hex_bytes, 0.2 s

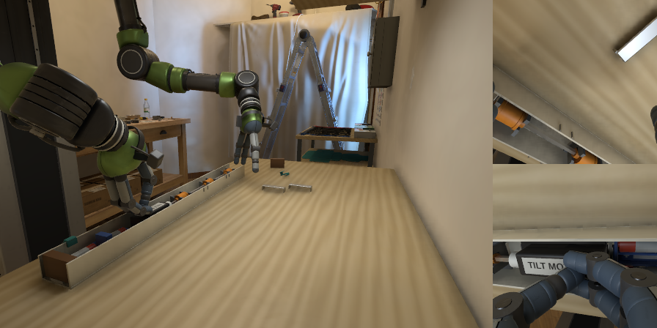R -194 197 495, 11 95 28, -36 30 -88, 0, tips 0 -1 142, 12 0 144, -12 0 144. L 3 179 791, -9 99 -10, 30 -7 -95, 126, tips 0 75 146, 12 -74 147, -12 -74 147. Base. Camera 246, 0 22 97, 100 0 0

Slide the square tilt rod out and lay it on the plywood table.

800800800800800800FFF80080080080080080080080080076877681084A8459D0000800800800800800800800800800800800800
